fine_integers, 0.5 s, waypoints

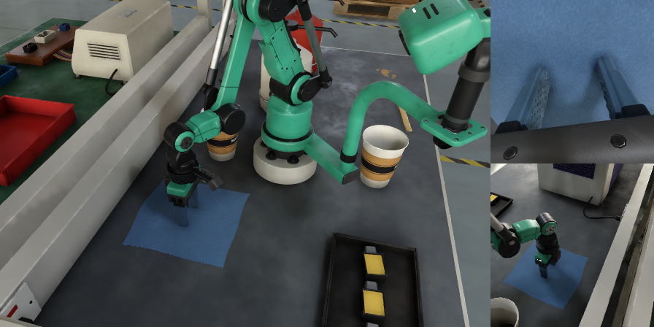R 258 42 13, 0 0 -100, 72 69 0, 41. Camera 442 575 587, -39 -67 -63, -86 50 1
25820,4162,1332,12367,28878,4,4100

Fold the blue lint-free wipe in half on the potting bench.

25818,4173,1270,12344,28886,30,3101
